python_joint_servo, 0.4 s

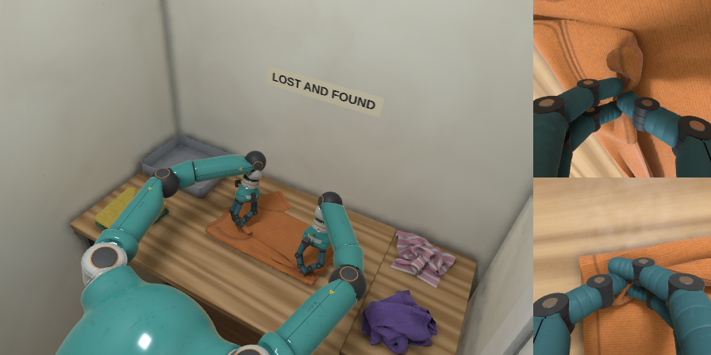R joints 118 41 -77 57 112 -109 -44, 550 -107 835, -45 0 -89, 0 100 0, 0, tips 0 -3 142, 12 -3 141, -12 9 145. L joints 118 50 -77 62 -74 105 15, 584 176 846, -30 0 -95, 86 -42 -27, 0, tips 0 4 141, 12 -7 145, -12 -7 145. Torso joints 331. Base. Camera -229 -465 1885, 65 43 -63, 58 -81 4
right.servo_j([2.064, 0.709, -1.347, 0.996, 1.959, -1.905, -0.775])
right.gripper.move(0.000)
right.move_thumb(0.000, -0.003, 0.142)
right.move_index(0.012, -0.003, 0.141)
right.move_middle(-0.012, 0.009, 0.145)
left.servo_j([2.068, 0.878, -1.339, 1.085, -1.290, 1.837, 0.258])
left.gripper.move(0.000)
left.move_thumb(0.000, 0.004, 0.141)
left.move_index(0.012, -0.007, 0.145)
left.move_middle(-0.012, -0.007, 0.145)
torso.move(0.331)
base.move(0.000, 0.000, 0.000)

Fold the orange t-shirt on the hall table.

right.servo_j([2.053, 0.671, -1.355, 0.911, 1.953, -1.933, -0.831])
right.move_thumb(0.000, 0.018, 0.128)
right.move_index(0.012, -0.013, 0.136)
right.move_middle(-0.012, -0.013, 0.134)
left.servo_j([2.049, 0.810, -1.350, 0.954, -1.301, 1.855, 0.118])
left.move_thumb(0.000, -0.016, 0.129)
left.move_index(0.012, 0.011, 0.135)
left.move_middle(-0.012, 0.012, 0.135)
